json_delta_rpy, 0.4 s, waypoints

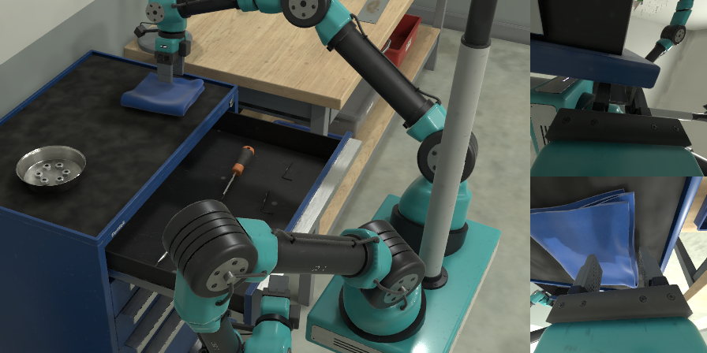R 769 -201 167, -4 19 -98, 16 -97 -19, 59. L 200 276 79, 37 -93 0, 0 0 100, 24. Camera -277 1285 1201, 36 -71 -60, -88 -47 2

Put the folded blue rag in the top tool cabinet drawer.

{"right": {"position": {"x": -0.4, "y": 0.7, "z": -30.3}}, "left": {"position": {"x": -0.2, "y": 1.7, "z": 0.0}, "rotation": {"roll": -0.2, "pitch": 0.1, "yaw": 0.0}, "grip": 0.01}}
